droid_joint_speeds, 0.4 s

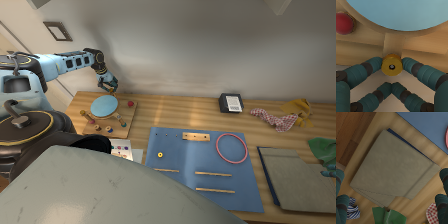R joints 86 94 -89 113 89 -87 -41, 378 -439 282, 0 0 -100, 50 87 0, 112, tips 19 -66 131, 19 66 131, -19 66 131, -19 -66 131. L joints 70 77 -97 65 96 -61 -73, 429 599 140, 6 4 -100, -50 87 1, 20, tips 18 18 131, 19 -18 131, -19 -6 130, -19 5 130. Torso joints 811. Base. Head 29 57. Camera 114 34 718, 47 26 -84, 48 -88 0

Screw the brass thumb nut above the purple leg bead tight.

[0.00, 0.00, 0.00, 0.00, 0.00, 0.00, 0.00, 0.00, 0.000, 0.000, 0.000, 0.000, 0.000, 0.000, 0.000, 0.000, 0.000, 0.000, 0.000, 0.000, 0.04, 0.00, -0.06, 0.01, 0.12, 0.00, -1.41, 0.96, 0.000, 0.000, 0.000, 0.000, 0.000, 0.000, 0.000, 0.000, 0.000, 0.000, 0.000, 0.000, -0.001, 0.000, 0.000, 0.000, 0.00, 0.00]
